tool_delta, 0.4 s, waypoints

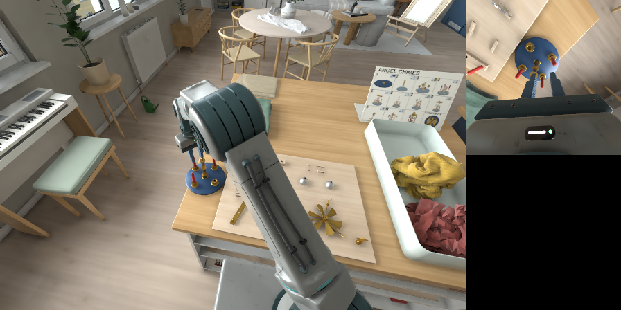R -138 598 530, 0 100 0, -82 0 -57, 27. Base. Head 10 48. Camera 782, 0 74 67, 100 0 0

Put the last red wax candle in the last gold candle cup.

R494339521500500500500 B500500500
